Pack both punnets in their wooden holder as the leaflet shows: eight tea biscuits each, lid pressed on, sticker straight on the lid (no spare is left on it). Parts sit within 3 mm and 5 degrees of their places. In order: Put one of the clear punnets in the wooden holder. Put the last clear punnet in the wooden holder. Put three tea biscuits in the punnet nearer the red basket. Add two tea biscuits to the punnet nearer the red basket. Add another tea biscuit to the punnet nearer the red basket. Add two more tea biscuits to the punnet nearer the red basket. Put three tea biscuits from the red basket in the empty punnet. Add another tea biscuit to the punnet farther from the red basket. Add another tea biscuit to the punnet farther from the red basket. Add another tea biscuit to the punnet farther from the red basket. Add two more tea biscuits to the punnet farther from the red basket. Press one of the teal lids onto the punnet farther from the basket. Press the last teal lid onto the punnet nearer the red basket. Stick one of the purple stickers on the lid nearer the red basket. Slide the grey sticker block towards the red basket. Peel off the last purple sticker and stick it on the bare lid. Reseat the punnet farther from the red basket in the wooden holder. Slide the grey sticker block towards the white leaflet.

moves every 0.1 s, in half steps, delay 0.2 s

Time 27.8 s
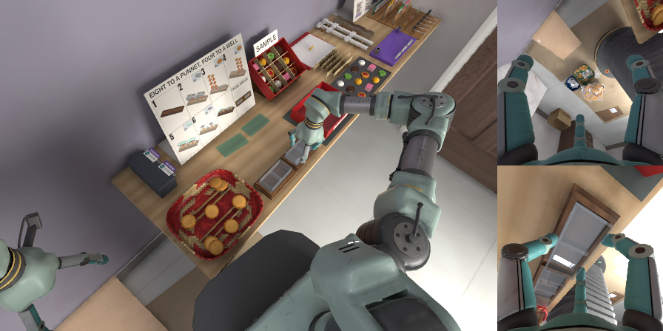C558 R559708399500600501576500435073t500454647i538522646m463523646e617625366 L416646272500600499578500562142t500582647i571459647m429459647e399603206

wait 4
R503502499
hold
Rt500501500i500499500
Rt500499500i501500500m499500500
Rt500498500i502501500m498501500
Rt500496500i504502500m496502500
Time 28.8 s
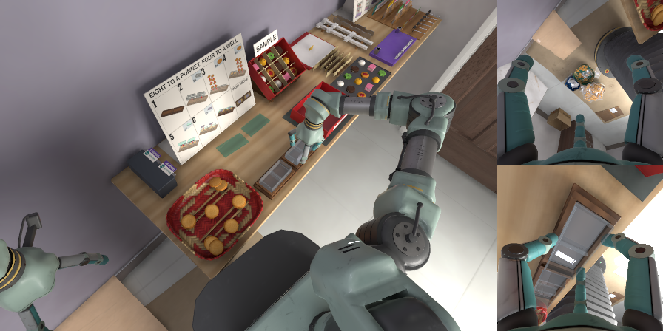C558 R559709399500600501576500435073t500454647i538522646m463523647e617626366 L416646272500600499578500562142t500582647i571459647m429459647e399603206

Rt500495500i505503500m495503500
Rt500492500i509505500m491505500
hold
Rm494502500
hold
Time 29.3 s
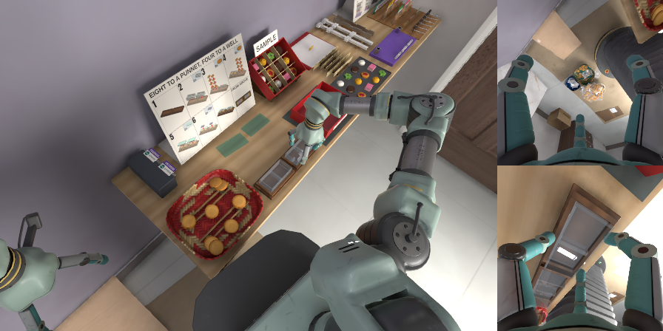C558 R559709399500600501576500435089t500446647i544526646m456527647e617626366 L416646272500600499578500562142t500582647i571459647m429459647e399603206

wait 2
R501494498
R501484498
R501466498
R501450498t500505500i496498500m504498500
R494444492t500513500i489494500m510494500
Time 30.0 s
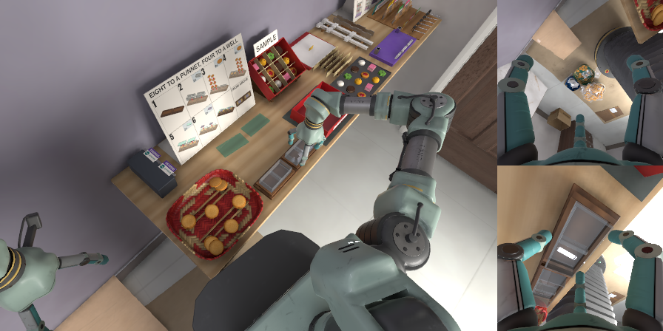C558 R559708399500600501576500435095t500444647i548528646m452528647e617625366 L416646272500600499578500562142t500582647i571459647m429459647e399603206

R484446484500502500500i489494500m510494500
R474460475500512500500t500511500i490494500m510494500
R465476466500522500500t500501500i499499500m502499500
R444490451500534500500t500505499i494496499m507496499
R426498434500542500500t500504500i497498500m503498500
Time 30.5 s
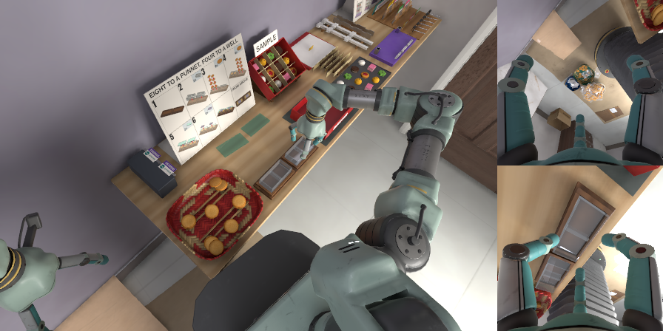C558 R557698397500600501575500434071t500457647i537522646m461522647e618623365 L416646272500600499578500562142t500582647i571459647m429459647e399603206

R412502421500548500500t500505500i496498500m504498500e437490532
R407502418500550500500t500503500i496498500m504498500e426490535
R403502414499550502500t500508498i489494497m511494497
R403502414499550502500t500503500i498498500m503498500
R404502413497552501500t500499501i502501501m498501501
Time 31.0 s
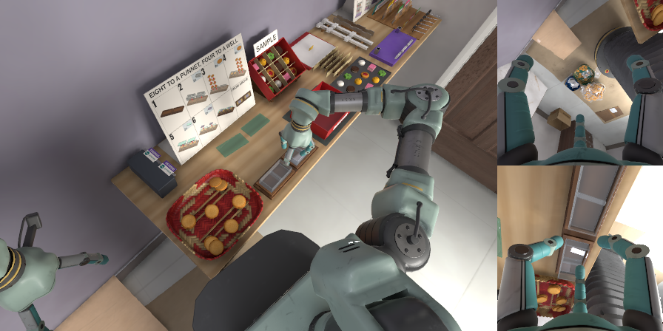C558 R541697383501600501551501414058t500463646i532519646m468519646e606621371 L416646272500600499578500562142t500582647i571459647m429459647e398603206

R404500413500552500500t500496501
R402500412500552500500
R402500412500550500500
R402502412499550502500
R407502416499550502500
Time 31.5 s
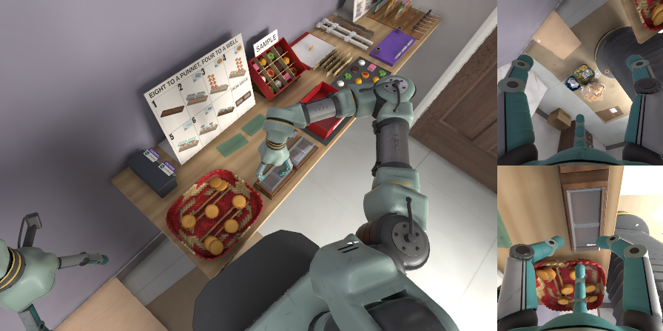C558 R524697368501600501523501403057t500463647i531518647m468518647e591622376 L416646272500600499578500562142t500582647i571459647m429459647e399603206

R419504426499548502500e394514508
R433506439499542502500 Le499498504
R451512455499530502500
R467524466499518502500
R478532478500510500500
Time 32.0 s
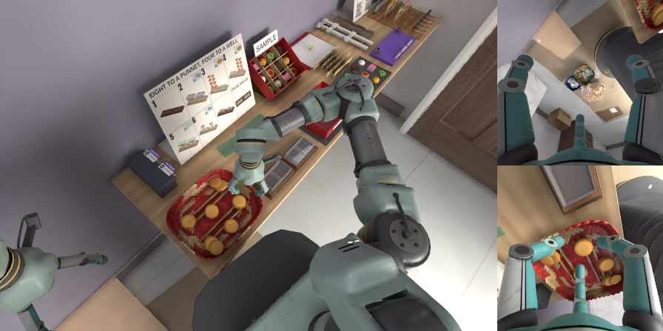C558 R505697352501600501488501401058t500463647i532518647m468519647e567626379 L415646272500600499578500562142t500582647i571459647m429459647e398603206

R487542488e475520498
R496544492
R501536498
R503524499
hold
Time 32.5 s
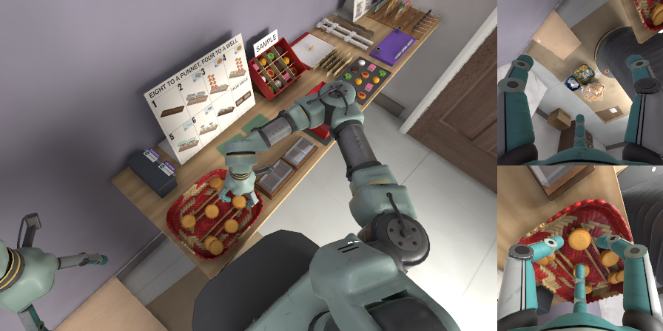C558 R501703348501600501482501402058t500463647i532518647m468519647e562630379 L416646272500600499578500562142t500582647i571459647m429459647e398603206

hold
hold
hold
R503506499
R502512501
R502518501
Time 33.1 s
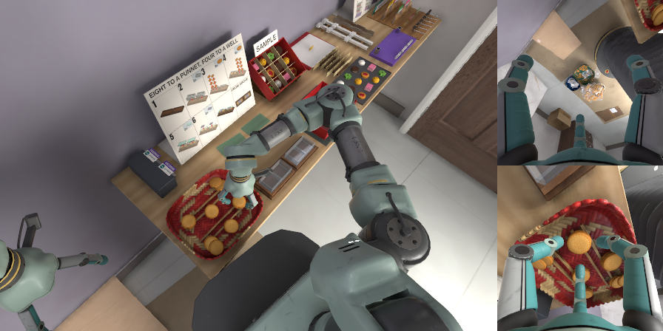C558 R501706348501600501481501402058t500463647i532518647m468519647e562632378 L416646272500600499578500562142t500582647i571459647m429459647e398603206

R503522499
R503526499
R503526499
R503526499
R502526501
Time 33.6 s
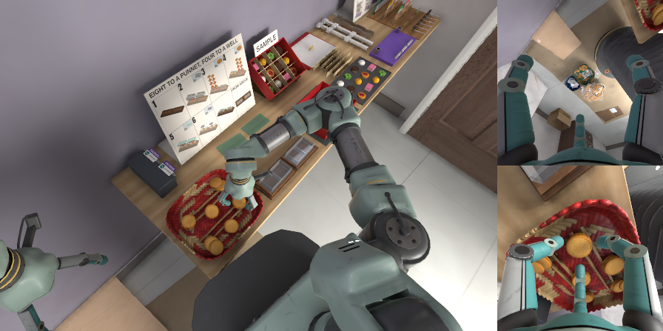C558 R501709348501600501481501402058t500463647i532518647m468519647e561634378 L416646272500600499578500562142t500582647i571459647m429459647e398603206

R503524499
R503522499
hold
hold
hold
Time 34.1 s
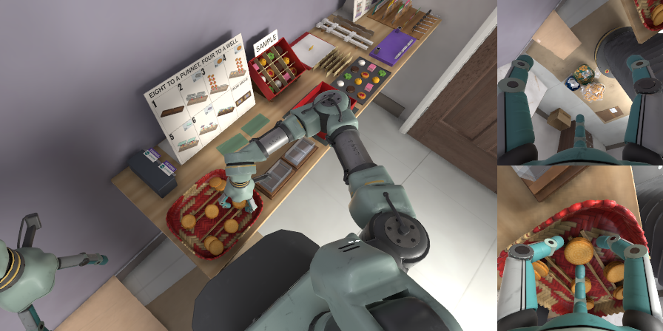C558 R500714348501600501482501402058t500463647i532518647m468519647e561637378 L416646272500600499578500562142t500582647i571459647m429459647e398603206

hold
Rt500504500i496498500m504498500
R502502501t500505500m505497500
Rt500505500i496497500
Rt500505500i496497500m505497500
Rt500501500i499499500m501499500
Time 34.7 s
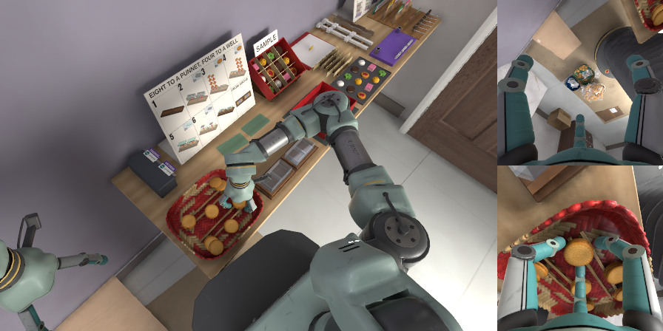C558 R501714348501600501481501402051t500467647i529517647m471517647e561637378 L416646272500600499578500562142t500582647i571459647m429459647e398603206

Rt500504499i495497498m506497498
Rt500506498i492496497m508495497
hold
hold
hold
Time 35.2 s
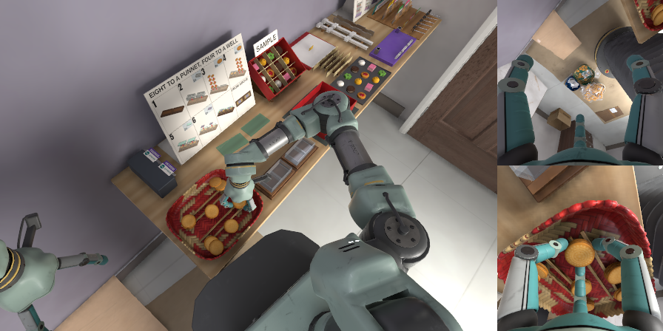C558 R500714348501600501481501402042t500471646i525514646m476514646e561637378 L416646272500600499578500562142t500582647i571459647m429459647e398603206

R503496499i494496499
R503490499
R503484499
R503480499
R503478499
R502476501
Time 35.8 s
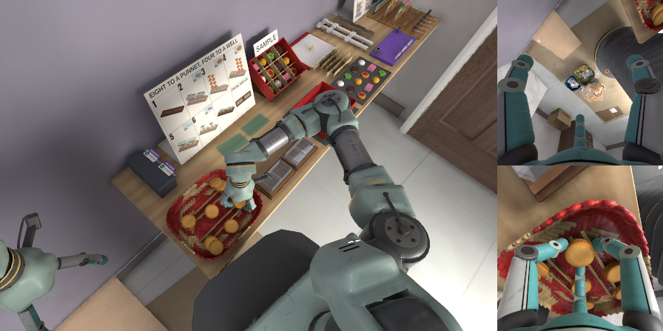C558 R501713348501600501481501402041t500471646i525514646m476514646e561637378 L416646272500600499578500562142t500582647i571459647m429459647e398603206

R502476501
R502478501
R503480499
R503482499
R503488499
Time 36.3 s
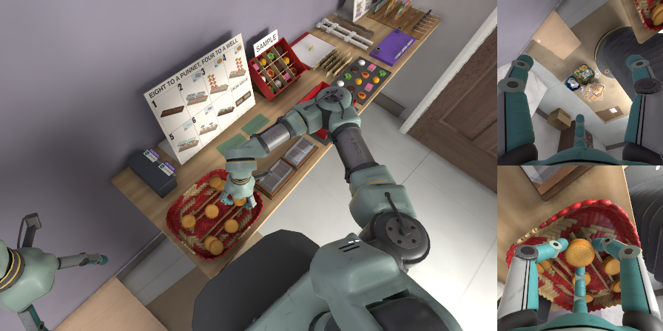C558 R501708348501600501481501402041t500471646i525514646m476514646e562633378 L416646272500600499578500562142t500582647i571459647m429459647e398603206

hold
hold
hold
R503496499
R502488501
R508480502
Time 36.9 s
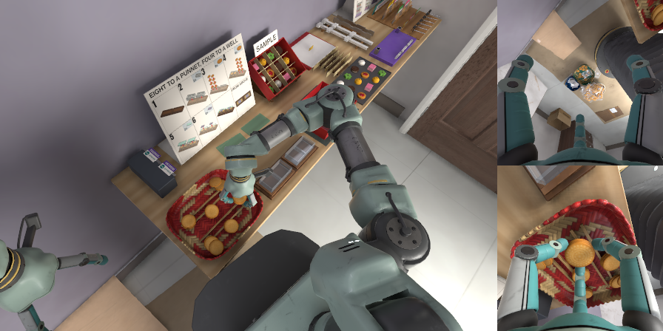C558 R501706348501600501481501402041t500471646i525514646m476514646e562632378 L416646272500600499578500562142t500582647i571459647m429459647e398603206

R515476507
R529482515
R540488525
R555496537
R566498544
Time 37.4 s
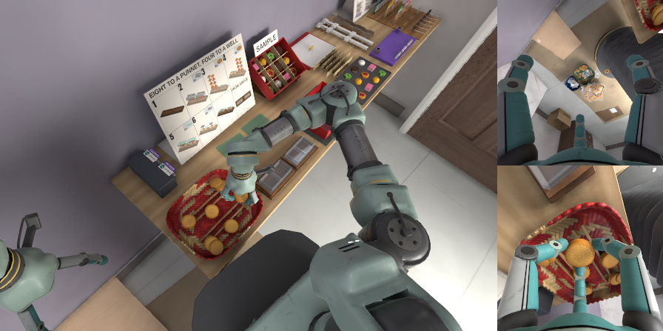C558 R503702349501600501481501402041t500471646i525514646m476514646e566629379 L416646272500600499578500562142t500582647i571459647m429459647e398603206

R573500548
R576502552
R576502550i494495498m505497499e589486491
R573502548e581486488
R564502542e571488487
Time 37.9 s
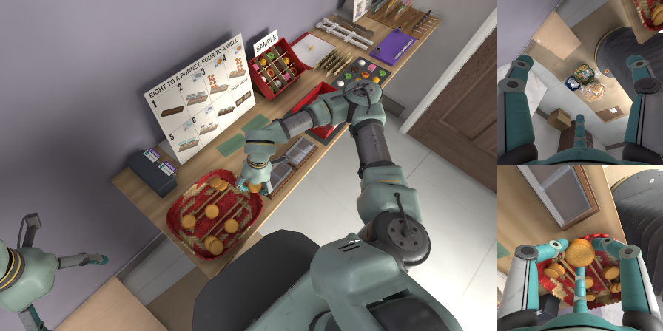C558 R514701357501600501481501402041t500471646i525514646m476514646e579628379 L416646272500600499578500562142t500582647i571459647m429459647e398603206

R554504534
R540508525
R528514517
R516518509
R509520505
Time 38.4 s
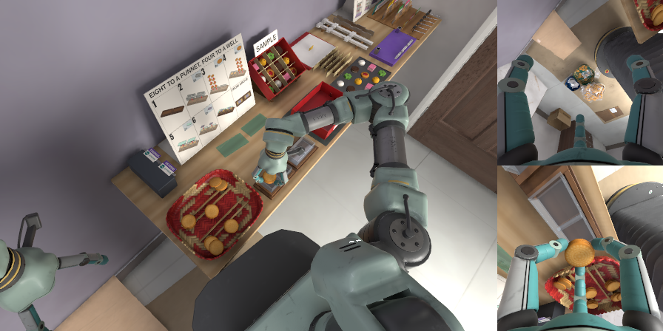C558 R527702366501600500482501402041t500471646i525514646m476514646e594627376 L416646272500600499578500562142t500582647i571459647m429459647e398603206

hold
hold
hold
hold
Rt500504499i495497498m504497498
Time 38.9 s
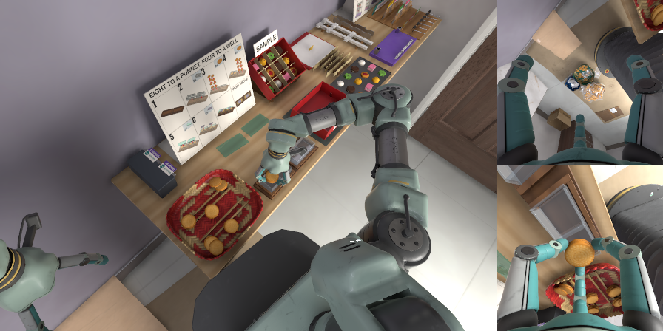C558 R528704367501600501481501402041t500471646i525514646m476514646e595628375 L416646272500600499578500562142t500582647i571459647m429459647e398603206

Rt500501500i498499500m501499500
Rt500499500i501500500m499500500
Rt500498500i502501500m498501500
Rt500497500i503502500m497502500
Rt500496500i504502500m496503500
Rt500494500i506504500m494504500
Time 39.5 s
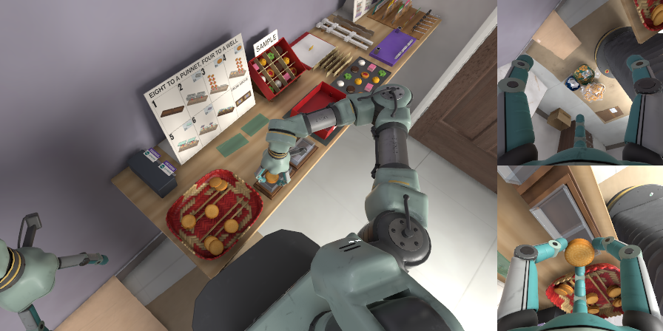C558 R528704367501600501481501402045t500469646i527514647m474514647e595628375 L416646272500600499578500562142t500582647i571459647m429459647e398603206

hold
hold
hold
hold
hold
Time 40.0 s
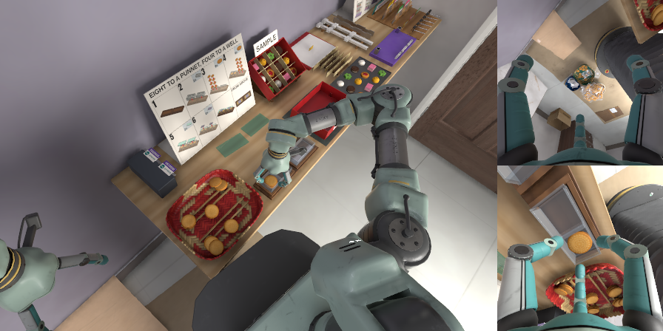C558 R528704367501600501481501402059t500462646i533519647m468519647e595628375 L416646272500600499578500562142t500582647i571459647m429459647e398603206

R503496499
R501488496
R494476494
R487470489499496502500
R480476485502488501500
R474486481504478501500
R461494471506470502500
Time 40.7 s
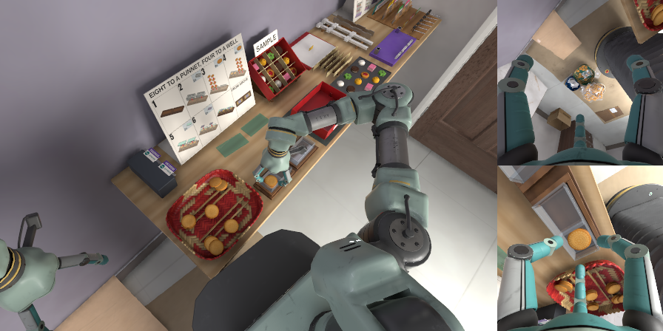C558 R527701366501600501482501402059t500462646i533519647m468519647e595627376 L416646272500600499578500562142t500582647i571459647m429459647e398603206

R447498462508462502500
R437500455510456503500
R431502453511454504500e410488511
R429502452511452504500
R429502452510454503500
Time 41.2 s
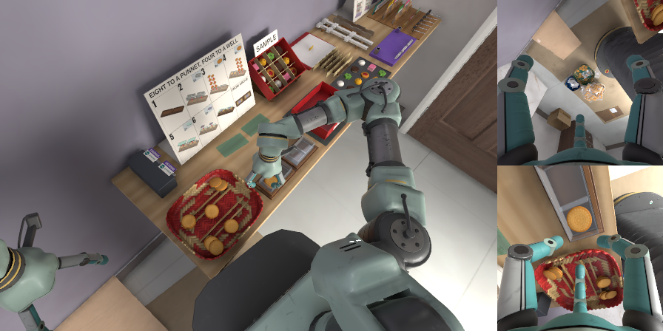C558 R517699360499600505505505400059t500462646i533519647m468519647e582625378 L416646272500600499578500562142t500582647i571459647m429459647e398603206

R429500452510452503500
R430502450510452503500
R430502450510452503500
R430502450509454505500
R430500450509454505500
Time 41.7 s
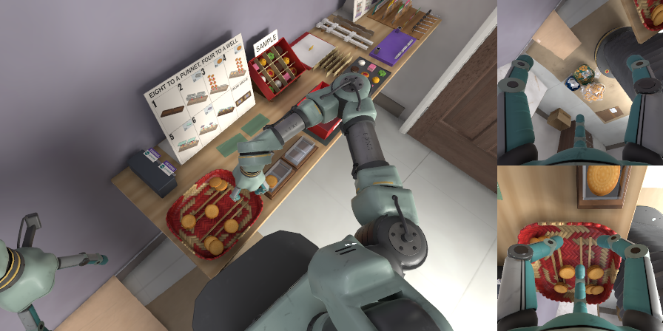C558 R503699351494599511537512408059t500462646i533519647m468519647e563623379 L416646272500600499578500562142t500582647i571459647m429459647e399604206

R430500450509454505500
R435500454510454503500
R439500460510456503500
R453504468510464503500
R466508476507472504500
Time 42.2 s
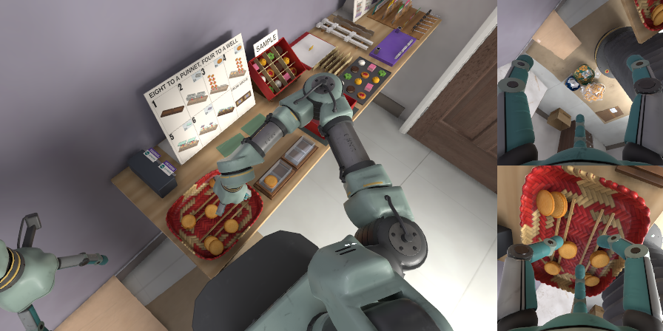C558 R490699343489598514561518423059t500462646i533519647m468519647e549622376 L416646272500600499578500562142t500582647i571459647m429459647e399604206

R473520485503482503500
R478530491
R484534497e478516495
R492532499
hold
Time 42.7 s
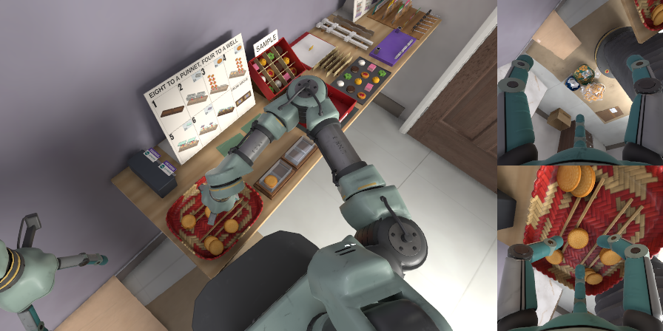C558 R481702338484597516574522436059t500462646i533519647m468519647e540624374 L416646272500600499578500562142t500582647i571459647m429459647e399603206

R500514500
hold
hold
hold
R502506501
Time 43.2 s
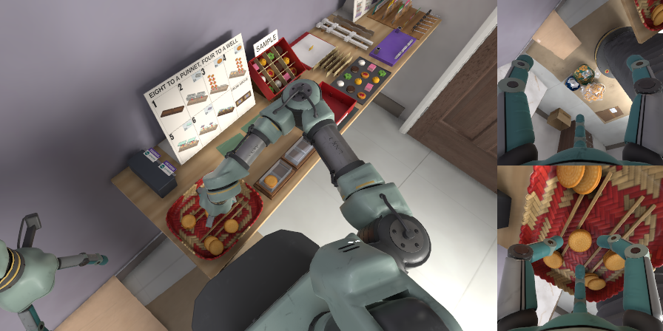C558 R480705338484597516574522437059t500462646i533519647m468519647e539625373 L416646272500600499578500562142t500582647i571459647m429459647e398602206

R502510501
R499518502
R499522502
R499526504
R499526504
R499526504
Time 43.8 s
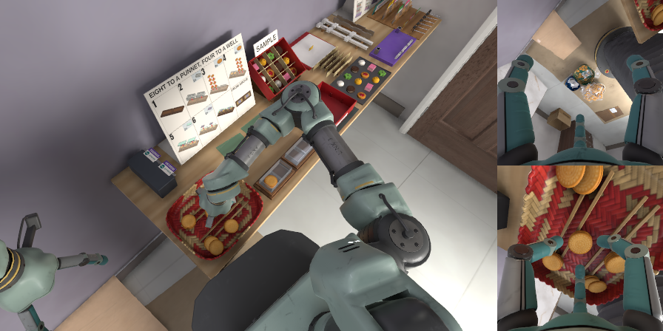C558 R480708339484597516574522437059t500462646i533519647m468519647e538627373 L416646272500600499578500562142t500582647i571459647m429459647e398602206

R499524502
R499524502
R499520502
R499514502
hold
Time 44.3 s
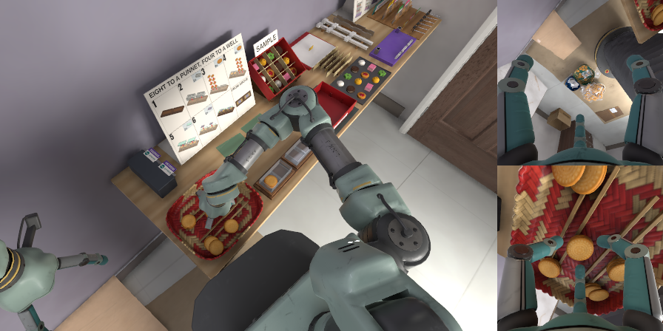C558 R479712339484597516574522437059t500462646i533519647m468519647e538630373 L416646272500600499578500562142t500582647i571459647m429459647e398602206

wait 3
Rm499501500
hold
R504504501
hold
hold
Rt500508500i496498500m507496500
Rt500510500m509495500
Rt500505500i496498500m505497500
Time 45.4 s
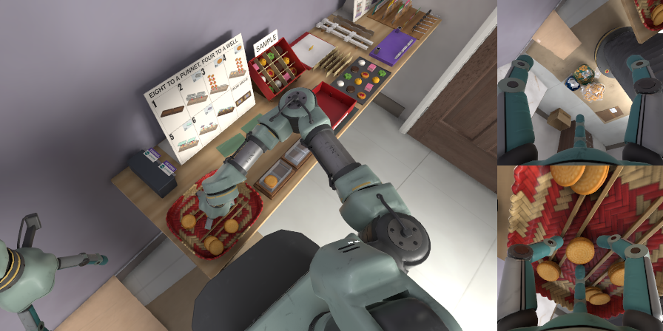C558 R479713340484597516574522437059t500462646i533519647m467519646e538631373 L416646272500600499578500562142t500582647i571459647m429459647e398602206

Rt500504500i496498500m504498500
Ri496498500
Ri496498500
Ri498499500
Rt500504498i494497498m506497498
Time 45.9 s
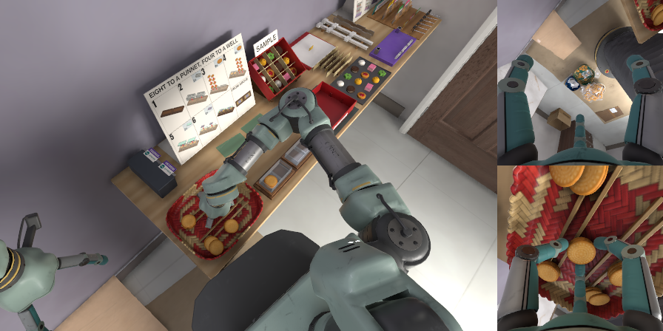C558 R479714340484597516574522437044t500471647i527516647m474515646e538631373 L416646272500600499578500562142t500582647i571459647m429459647e398602206

Rt500505498m507496497
Rt500506499i493496498m507496498
Rt500505499
hold
hold
R503496499
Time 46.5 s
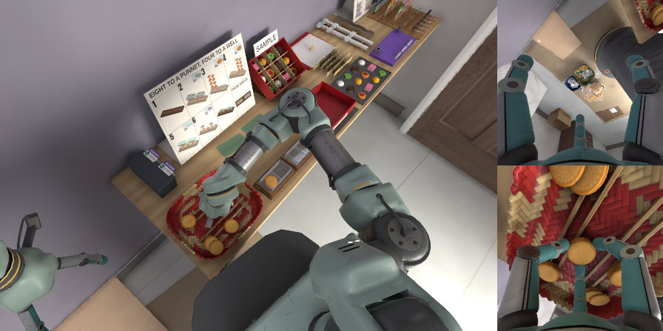C558 R479714340484597516574522437041t500473646i527515646m476514646e538631373 L416646272500600499578500562142t500582647i571459647m429459647e398602206

R505490497
R506482496
R508476496
R508474496
R508474496
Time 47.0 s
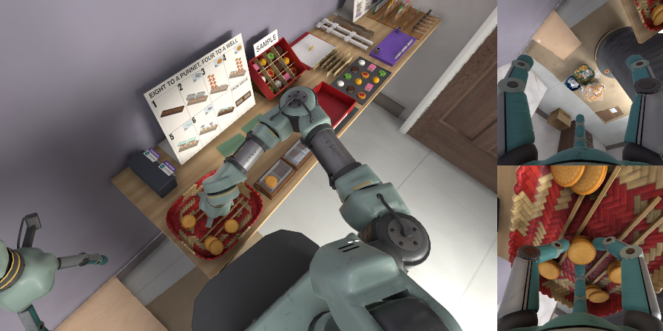C558 R479711339484597516574522437041t500473646i527515646m476514646e538630373 L416646272500600499578500562142t500582647i571459647m429459647e398602206

R508478496
R506480496
hold
hold
hold
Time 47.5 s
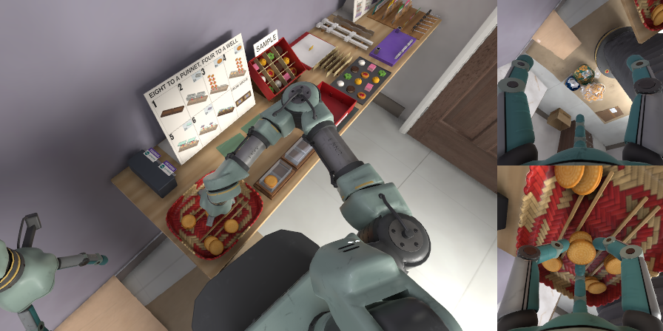C558 R480707339484597516574523437041t500473646i527515646m476514646e539626373 L416646272500600499578500562142t500582647i571459647m429459647e398602206

hold
R502494501
R502488501
R506478502499500497500
R513474506
R523478514497500497500
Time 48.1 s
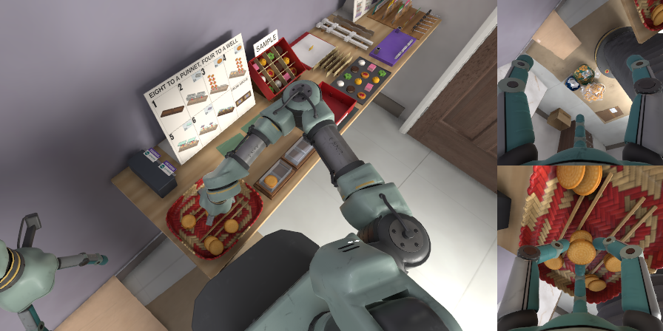C558 R480705339484598516574522437041t500473646i527515646m476514646e539625374 L416646272500600499578500562142t500582647i571459647m429459647e398602206

R537486522497500497500
R550494533495500496500
R562498541496500494500
R571500548496500494500
R576502552496500494500e589486516
